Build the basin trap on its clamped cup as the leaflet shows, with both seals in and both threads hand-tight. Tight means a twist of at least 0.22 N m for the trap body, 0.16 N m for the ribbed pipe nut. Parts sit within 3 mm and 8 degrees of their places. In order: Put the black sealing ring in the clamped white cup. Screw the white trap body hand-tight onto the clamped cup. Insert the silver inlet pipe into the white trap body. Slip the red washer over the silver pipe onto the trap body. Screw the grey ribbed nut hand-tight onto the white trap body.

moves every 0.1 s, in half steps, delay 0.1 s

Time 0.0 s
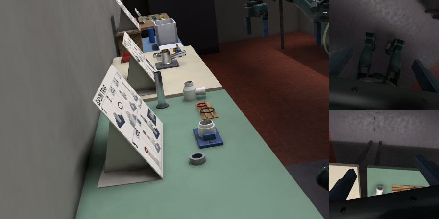C520 R585585665500600501539501408110e639549716 L629583573498600500464499593110e660563513

hold
R500494500 L500494500
R500480500e500482500 L500480500e500482500
R500464500e500464500 L500464500e500464500
R500454500e500454500 L500454500e500454500
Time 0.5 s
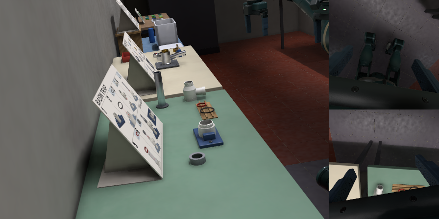C520 R585582665500600501539501408110e639547716 L629580573498600500464499593110e660561513

R500454500e500454500 L500454500e500454500
R500460500e499456502 L500460500e501458498
R500474500e499470502 L500476500e499472497
L500492500
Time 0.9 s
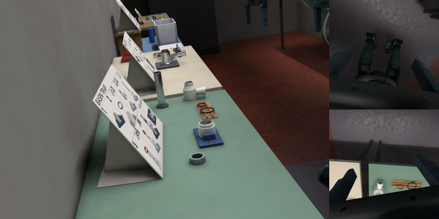C520 R585573665500600501539501408110e639538716 L629570573498600500464499593110e660552513

R500500500
hold
hold
hold
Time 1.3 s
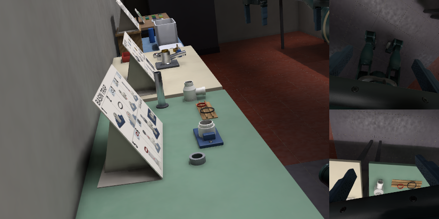C520 R585573665500600501539501408110e638536716 L629570573498600500464499593110e660550513

B501501500
B506503498
B513507496
B522511493
B529515491
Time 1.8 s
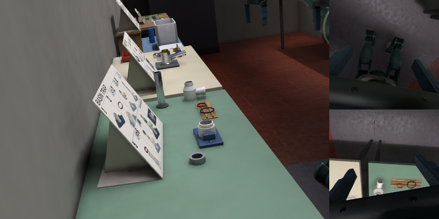C520 R583573664500600500539501408110e637536714 L627570572497600500465499594110e657550511

B536518489
B542521487
B548524485
B553526484
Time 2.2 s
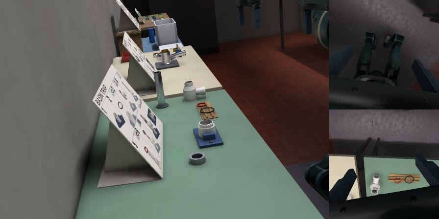C520 R574573656500600500536501407110e630536704 L615570562497600500468499595110e643550501

B556528483
B560530482
B563532481
B564532480
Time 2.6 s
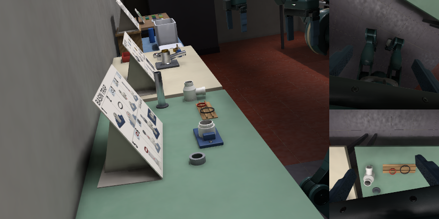C520 R559573642500600500531501405110e617536688 L595570547498600500472499596110e620550484

B565532480
B566532480
B564532480
B562531480
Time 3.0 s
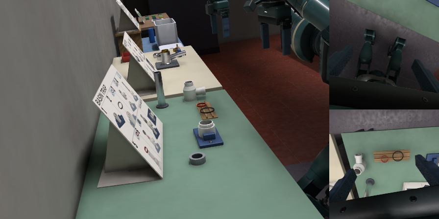C520 R540573628500600501526501403110e601536670 L570570530498600500478499598110e592550466

B559530482
B555527483
B550525485
B545522486
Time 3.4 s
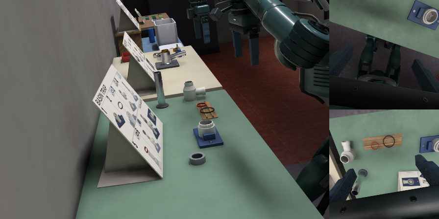C520 R522573616500600501520501402110e585536655 L547570516498600501483499599110e565550452

B539520488
B532516490
B525513492
B518509494
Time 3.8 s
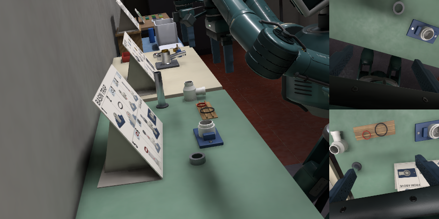C520 R508573607500600501516501401110e572536643 L529570507498600501487499599110e544550441

B510506497
hold
hold
hold
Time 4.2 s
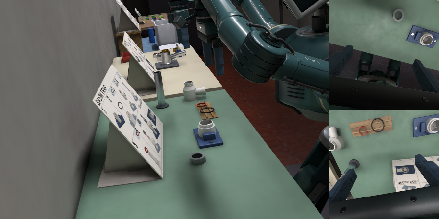C520 R506573606500600501516501401110e570536642 L526570505498600501488499599110e541550440

hold
hold
hold
hold
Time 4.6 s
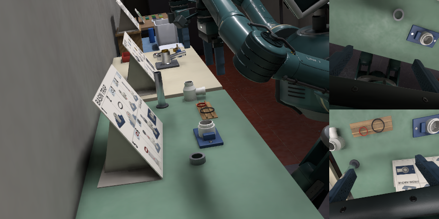C520 R506573606500600501516501401110e571536642 L526570506498600501488499599110e541550440

R511516505500508500466 L482504490e506496492
R525536508500518500500 L462510477e513490484
R530564511500532500500 L442524469e518488479
R528584510500546500500 L432538465e520484478
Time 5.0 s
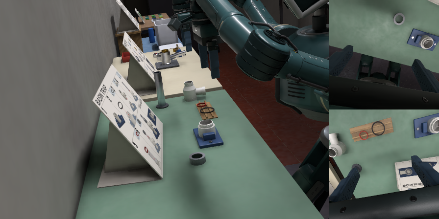C520 R510580607500600501503501400088e574541646 L519573502498600501488499599110e543549437

R527596509500558500500 L430552461e523484477
R525598508500568500500 L434560461e516490483
R520598509500574500500 L440568463e504510486
R518598508498578499500 L447570466
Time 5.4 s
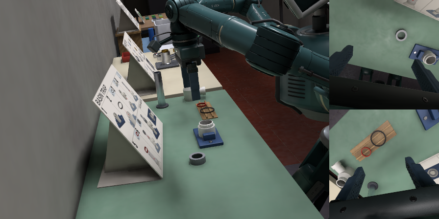C520 R515601610500600501457501410076e577551653 L505585494498600501488499599110e546548434

R519598506498578499500 L462560477
R517598505500574500500e512528514 L478542486
R517598507502564501500e508514506 L492522494
R515594506500552500500e505510504
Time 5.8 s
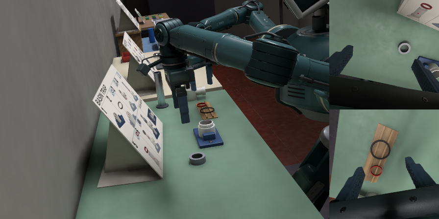C520 R518619612501600500420500440076e579558656 L500594490498600501488499599110e545552432

R511574505500538500500 L499500502
R507552503500526500500
R504526502 L500500500
R502508501500504500500
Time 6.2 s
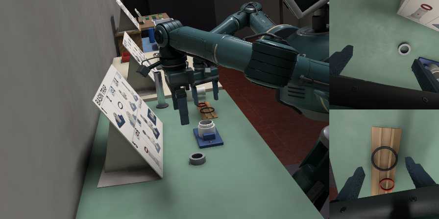C520 R521634613501600500407501462076e579560656 L499595490498600501488499599110e545552432

hold
R500498500
R498502499
R498518499
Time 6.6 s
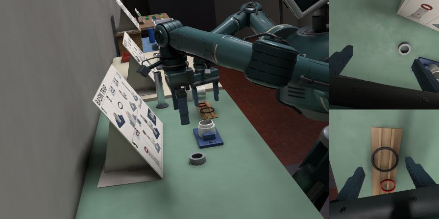C520 R521634613501600500407501463076e579560656 L500595490498600501488499599110e545552432

R498534499
R498540499
R498534499
R500520500
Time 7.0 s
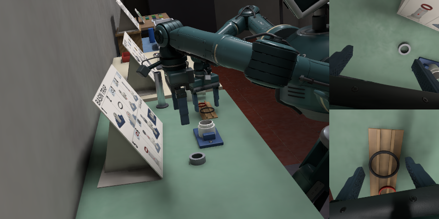C520 R520641613501600500407501463076e577563657 L500595490498600501488499599110e545552432

hold
hold
hold
R500500500500500500473
hold
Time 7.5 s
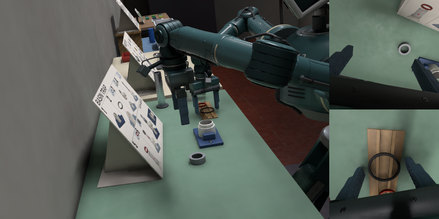C520 R520642613501600500407501463076e577564657 L500595490498600501488499599110e545552432

hold
hold
hold
hold
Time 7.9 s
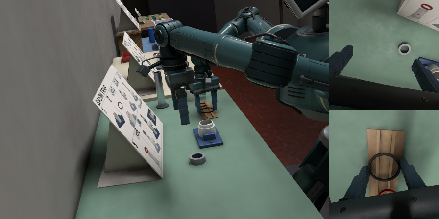C520 R520642613501600500407501463057e577564657 L500595490498600501488499599110e545552432

R500488496
R498466488500500500490
R498454475
R497458462
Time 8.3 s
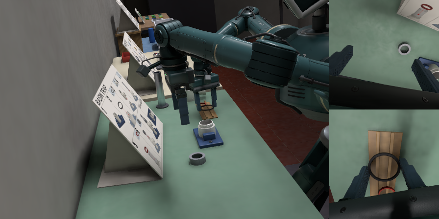C520 R520638611501600500407501463057e577564657 L500595490498600501488499599110e545552432

R496466453500500500500e465500491
R494470443e456444475
R492472421
R491476405
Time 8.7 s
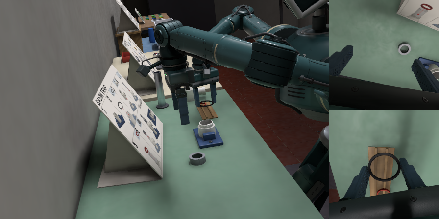C520 R519630600501600501407501463057e570561655 L500594490498600501488499599110e545552432

R489482398
R489488398
R492494397
R492500397e428472424
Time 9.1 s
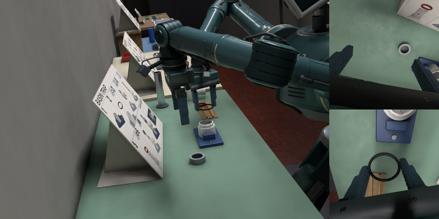C520 R517627576501600501407501463057e551540635 L500595490498600501488499599110e545552432

R491502398e423504435
R491504409e429522448
R493506430e446524459
R495506456e465520474
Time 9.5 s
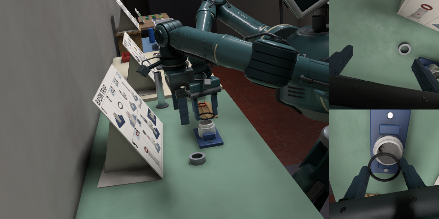C520 R516628559501600501407501462057e539541624 L500595490498600501488499599110e545552432

R496502479e485512489
hold
hold
hold
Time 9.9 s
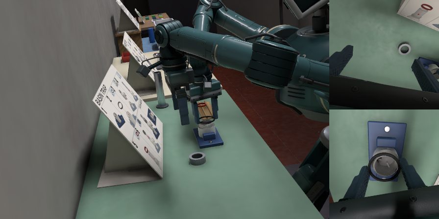C520 R516628555501600500407501463057e534544621 L500595490498600501488499599110e545553432

hold
R497508501
R495514502
R497514503
R497512501
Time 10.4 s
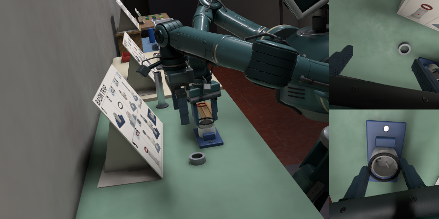C520 R515630555501600500407501463057e534544621 L500595490498600501488499599110e545553432

hold
hold
hold
R502506501498500499500
R500512500
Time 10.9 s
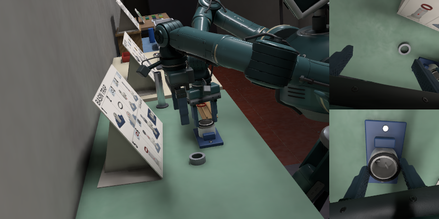C520 R515631555500600500407501463057e533545620 L500595490498600501488499599110e545553432

R500510500
hold
hold
R500500500500500500519
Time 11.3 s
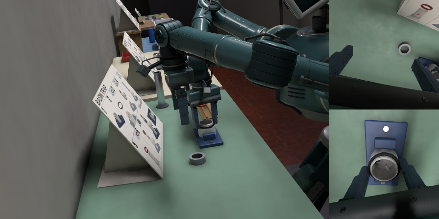C520 R515633555501600499407501463057e533545620 L500595490498600501488499599110e545553432

hold
hold
hold
hold
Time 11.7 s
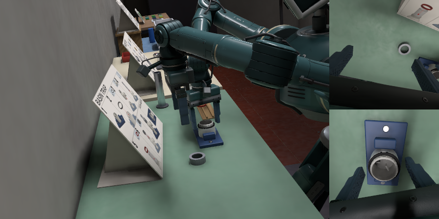C520 R515633555501600499407501463076e533545620 L500595490498600501488499599110e545553432

hold
R499486502
R500462504
R498446525500498500500
R495448563
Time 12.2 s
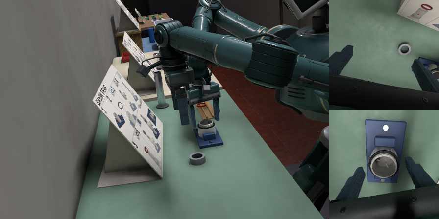C520 R515628556501600499407501462076e536543624 L500595490498600501488499599110e545553432

R493460593501498498500
R492470605501496498500e566542591
R491478607500494500500e566554585
R492484610502494501500e568562579
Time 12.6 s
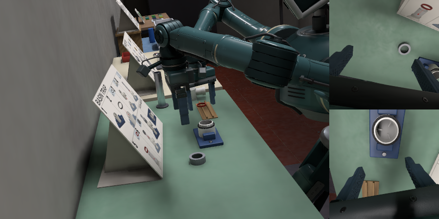C520 R514620572501600499408501461076e547548637 L500595490498600501488499599110e545553432

R492488612502494501500
R492492612503494499500
R492494612503492499500
R492494612503490499500
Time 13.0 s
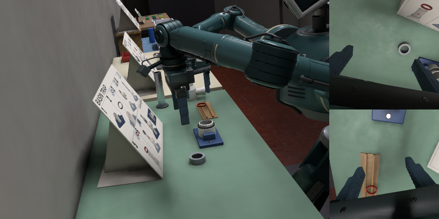C520 R512617595501600499410500457076e561562652 L500595490498600501488499599110e545552432

R490496611502490501500
R488498610502492501500
R490500611503492499500
R490500611504492500500
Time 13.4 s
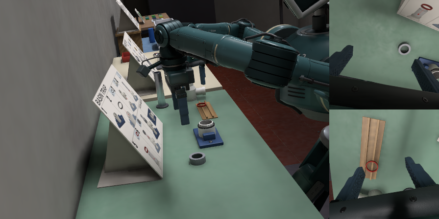C520 R510616618501600498413500451076e571578658 L500595490498600501488499599110e545552432

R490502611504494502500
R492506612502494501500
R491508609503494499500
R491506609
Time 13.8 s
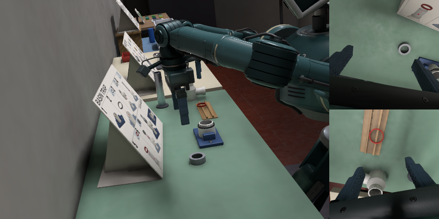C520 R508617641501600499416500446076e576589659 L500595490498600501488499599110e545552432

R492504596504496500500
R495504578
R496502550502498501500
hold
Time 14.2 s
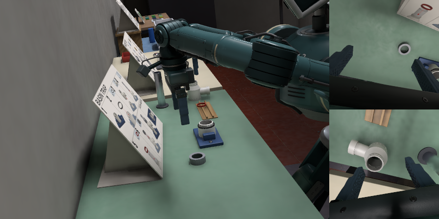C520 R506618661501600500418501443076e577591659 L500595490498600501488499599110e545552432

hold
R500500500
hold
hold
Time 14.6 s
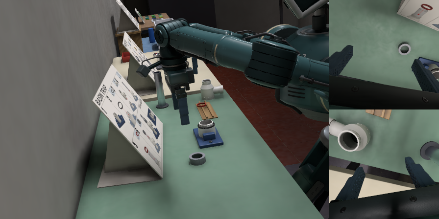C520 R506618663501600500418501443076e576591659 L500595490498600501488499599110e545552432

hold
R514500497500498500480e513508501
R531502494500496500500e525516502
R544502493500494500500e538514503
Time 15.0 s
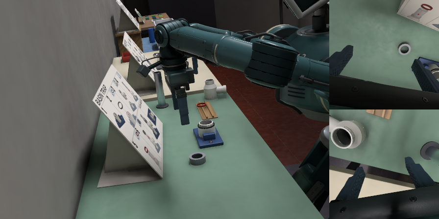C520 R507618662501600500418501443072e577591659 L500595490498600501488499599110e545552432

R546502494500494500500e542510503
R549504493500494500500e547502503
R559508490500492500500e556506500
R567512490501490498500e564512497
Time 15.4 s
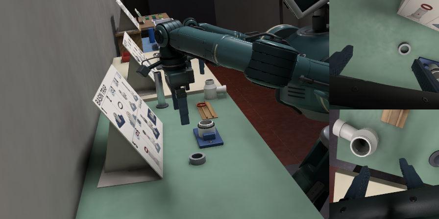C520 R517619661500600500421500439056e586594660 L500595490498600501488499599110e545553432

R558524492500488500500e561518494
R537534494500490500500e543522492
R517536496500492500500e520520493
R503532499498494499500
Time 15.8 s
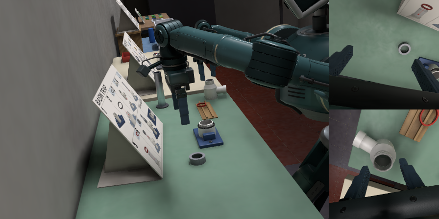C520 R528624659500600501425501433056e598598659 L500595490498600501488499599110e545553432

R500520500
hold
hold
R500500500500500500474
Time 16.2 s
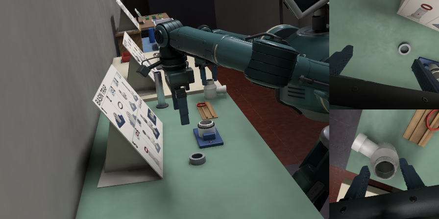C520 R529628659500600500427500431056e600599658 L500595490498600501488499599110e545553432

hold
hold
hold
hold
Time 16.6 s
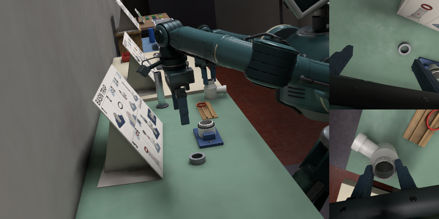C520 R529628659500600500427500431039e600599658 L500595490498600501488499599110e545553432

hold
hold
R498482490500496500500
R496458479500492500500 L503498499
R491446449502482501500e477472508
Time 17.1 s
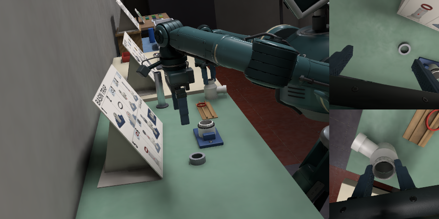C520 R529627658500600500428500431038e599599658 L500595490498600501488499599110e545553432

R488448417501470498500e467458510 L501498498
R486458394501456498500e459460509
R484470389498444499500
R485478387498434499500
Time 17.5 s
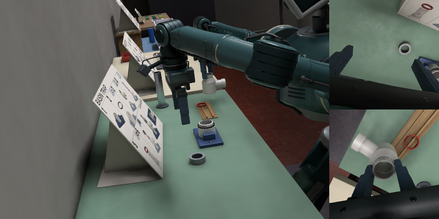C520 R526616642501600501444501417038e593592660 L500594490498600501488499599110e545553432

R486480385498428499500e429476498 Le500500500
R486482385498424499500
R483484386500422500500
R485490387498422499500
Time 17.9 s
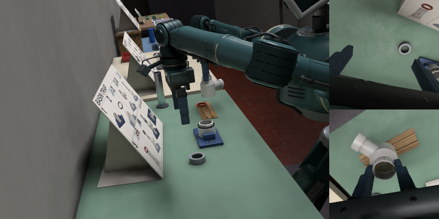C520 R523612618500600501492501400038e579586660 L500594490498600501488499599110e545552432

R484492384498422499500e422420473
R484494384498424499500e422410463
R484496384500424500500e420414453
R484500384498426499500e417428441
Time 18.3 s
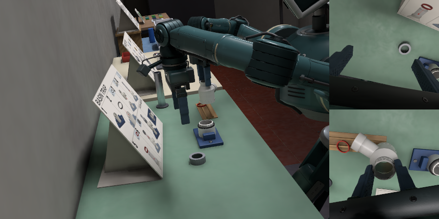C520 R520610590500600502552502415038e557565652 L500594490498600501488499599110e545552432

R482502384498428499500e415436429
R483502382497434501500e417444419
R483506386497446501500e423456415
R486506405497460501500e437468423
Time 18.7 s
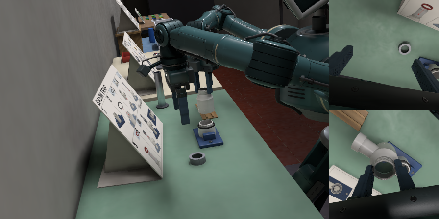C520 R518610569500600502584501445038e544555640 L500594490498600501488499599110e545552432

R488506427498472499500e454480439
R492502457497486501500e476492466
hold
hold
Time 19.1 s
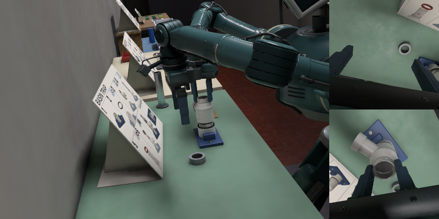C520 R516611553500600501594500465038e534551627 L500594490498600501488499599110e545552432

hold
R499508502500498500500
R499514502500496500500
R499514502
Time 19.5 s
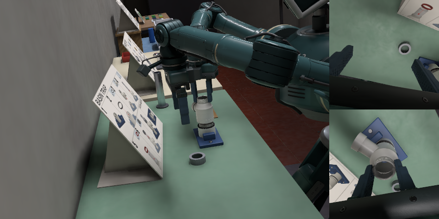C520 R516612553499600501594501466038e534551627 L500594490498600501488499599110e545552432

R500510500
R500506500
hold
hold
R499504502500528500500
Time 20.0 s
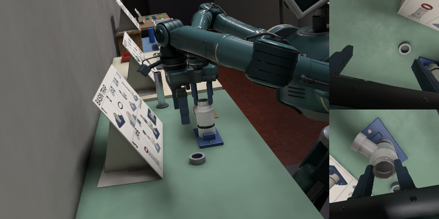C520 R516614553500600500594500467038e533552627 L500594490498600501488499599110e545552432

R499504502500560500500
R500504500500588500500
R500504500502606501500e505484493
R500504500502616501500
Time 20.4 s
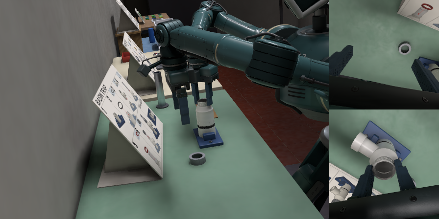C520 R515614553500600500569501427038e535548626 L500594490498600501488499599110e545552432

R499504502500618500500
R499504502500620500500
R499504502500620500500e510478491
R500504500500618500500
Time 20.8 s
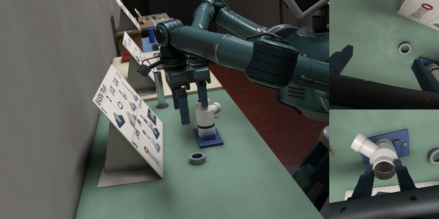C520 R515614554500600501490501401038e537543625 L500594490498600501488499599110e545552432

R500504500500618500500
R499504502500618500500e511478489
R499504502500618500500e502496496
R499504502500620500500e502496496
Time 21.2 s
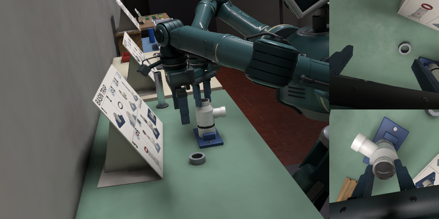C520 R515614555501600500425501434038e539539623 L500594490498600501488499599110e545552432

R499504502500618500500e501500498
R500504500502618501500e496502498
R499504502502618501500e496502498
R499504502500618500500e499500497
